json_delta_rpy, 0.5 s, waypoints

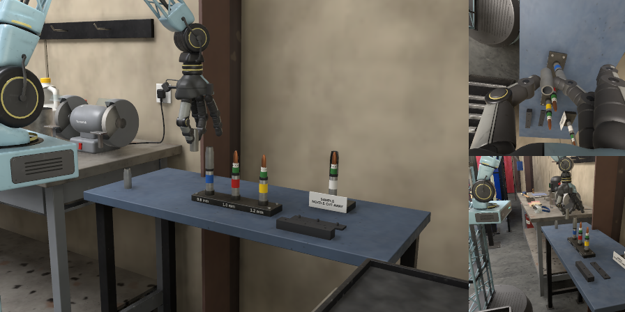R 580 -39 211, 3 1 -100, 95 32 3, 18, tips 0 -22 175, 30 102 174, 0 19 177, -30 95 176. Camera -339 -1160 449, 68 70 -20, 72 -69 0

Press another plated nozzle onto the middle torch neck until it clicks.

{"arm": {"position": {"x": 57.5, "y": -86.0, "z": 36.0}, "rotation": {"roll": -0.5, "pitch": 0.0, "yaw": -2.6}, "grip": 0.02, "thumb": {"thumb_x": 0.0, "thumb_y": 17.5, "thumb_z": -7.1}, "index": {"index_x": 0.0, "index_y": 5.4, "index_z": -4.0}, "middle": {"middle_x": 0.0, "middle_y": -27.2, "middle_z": -12.4}, "ring": {"ring_x": 0.0, "ring_y": -0.3, "ring_z": 0.1}}}
